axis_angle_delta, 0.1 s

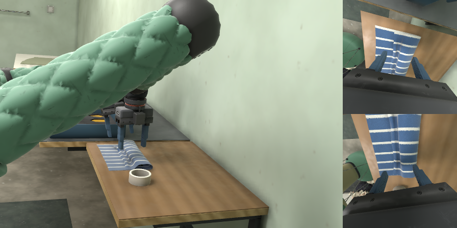R 633 264 69, 2 0 -100, 100 9 2, 68. L 634 396 69, 18 -2 -98, 98 -9 18, 68. Camera 215 -846 476, 43 87 -24, 90 -41 11

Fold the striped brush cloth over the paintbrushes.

right position: 0.2 -0.1 0.2; rotation: -0.16 0.80 -0.57 0.9
left position: 0.2 0.0 0.3; rotation: 0.15 0.99 0.00 2.8
